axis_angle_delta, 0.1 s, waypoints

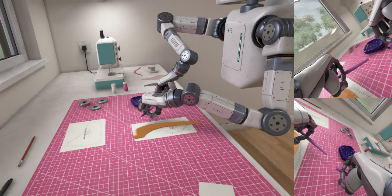R 364 -85 40, 2 4 -100, 88 -48 0, 0, tips 18 35 106, 19 56 108, 6 45 63, -10 42 56, -22 42 51. L 483 49 44, 43 -29 -85, -69 50 -52, 0, tips 18 -35 106, 19 -52 108, 7 -44 63, -10 -42 56, -22 -42 51. Camera 550 739 391, -11 -92 -37, -99 14 -6

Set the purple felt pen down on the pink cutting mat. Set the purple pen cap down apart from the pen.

right position: -0.1 -0.7 -3.9; rotation: -0.05 0.04 1.00 8.6; thumb: 0.1 1.3 -0.8; index: 0.2 -1.4 -1.0; middle: 0.0 0.0 0.0; ring: 0.0 -0.1 0.1; little: 0.0 0.0 0.0
left position: 8.4 -2.0 -1.7; rotation: 0.55 0.83 -0.03 25.8; thumb: 0.1 -1.2 -0.7; index: 0.3 1.4 -1.0; middle: 0.0 0.0 0.0; ring: 0.0 0.0 0.0; little: 0.1 0.0 0.0
